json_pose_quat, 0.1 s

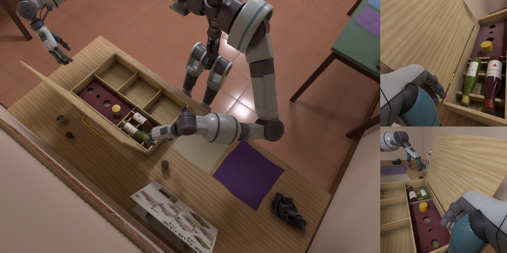R 528 -561 1085, -32 27 -91, 65 76 0, 60, tips 21 18 153, 30 98 155, 6 98 155. L 577 118 992, 0 0 -100, -70 72 -1, 66, tips 21 -15 153, 30 -101 155, 6 -101 154. Base. Camera 906 425 2197, -36 -18 -91, -59 80 8
{"right": {"position": [0.528, -0.561, 1.085], "rotation": [0.204, -0.336, -0.916, -0.074], "gripper": 0.060, "thumb": [0.021, 0.018, 0.153], "index": [0.030, 0.098, 0.155], "middle": [0.006, 0.098, 0.155]}, "left": {"position": [0.577, 0.118, 0.992], "rotation": [0.002, -0.377, 0.926, -0.002], "gripper": 0.066, "thumb": [0.021, -0.015, 0.153], "index": [0.030, -0.101, 0.155], "middle": [0.006, -0.101, 0.154]}, "base": [0.000, 0.000, 0.000]}

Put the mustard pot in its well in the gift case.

{"right": {"position": [0.528, -0.561, 1.084]}, "left": {"position": [0.602, 0.152, 0.979], "rotation": [0.002, -0.378, 0.926, -0.001], "index": [0.030, -0.100, 0.155], "middle": [0.006, -0.101, 0.155]}}
